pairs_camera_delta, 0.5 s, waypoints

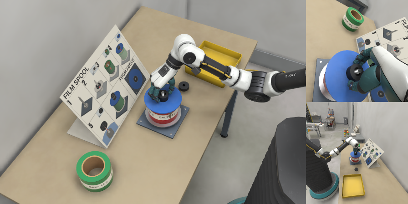R 40 -28 1403, 3 61 79, -85 43 -30, 46, tips 16 16 124, 24 76 125, 6 77 126, -10 40 66, -21 39 59. Base. Camera 1251, -3 -60 -80

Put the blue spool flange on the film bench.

position x=+0 y=+0 z=+0 grip=-25 thumb thumb_x=+2 thumb_y=+36 thumb_z=-10 index index_x=-2 index_y=-19 index_z=-4 middle middle_x=-1 middle_y=-21 middle_z=-6 ring ring_x=+0 ring_y=+0 ring_z=-3 little little_x=+0 little_y=+0 little_z=-3 | base forward=+0 left=+0 turn_left=+0.0
